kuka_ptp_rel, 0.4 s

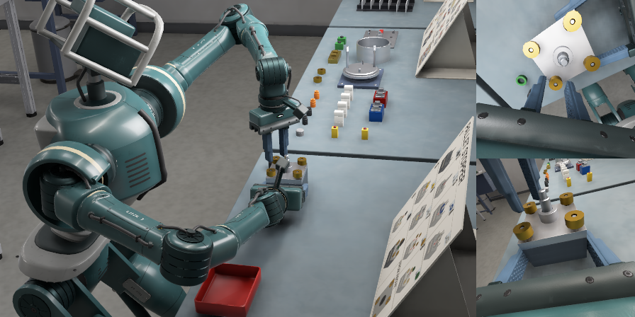R joints 82 25 -101 103 -34 13 -69, 398 143 26, -4 96 -29, 100 4 0, 84. L joints -52 128 66 122 112 -84 -159, 365 203 83, 0 0 -100, -68 -74 0, 31. Torso joints 280. Base. Camera 796 -1417 943, -27 84 -46, 96 27 -7

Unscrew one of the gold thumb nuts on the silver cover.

R: PTP_REL {A1 -0.10, A2 -0.03, A3 0.01, A4 -0.06, A5 -0.02, A6 0.01, A7 -0.07}
R: GRIP(73.9)
L: PTP_REL {A1 0.65, A2 0.52, A3 -3.01, A4 0.81, A5 -0.86, A6 2.66, A7 0.13}
